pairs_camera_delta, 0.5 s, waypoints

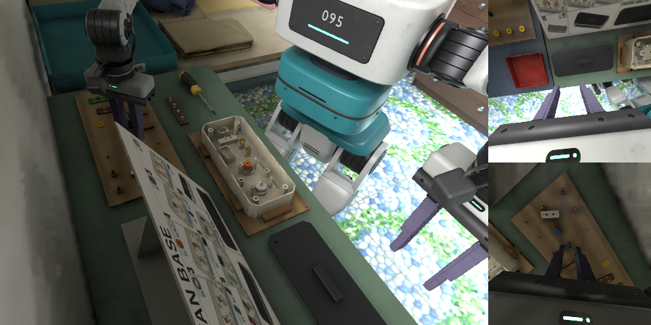R -264 -66 760, -9 66 74, -96 -26 12, 27. L 237 135 439, -9 67 74, -47 -68 56, 50. Base. Camera 583, 9 -67 -74

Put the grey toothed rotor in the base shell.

R: position x=-3 y=+19 z=+19 rotation rx=-0.1 ry=+0.0 rz=+0.1 | L: position x=+0 y=+0 z=+0
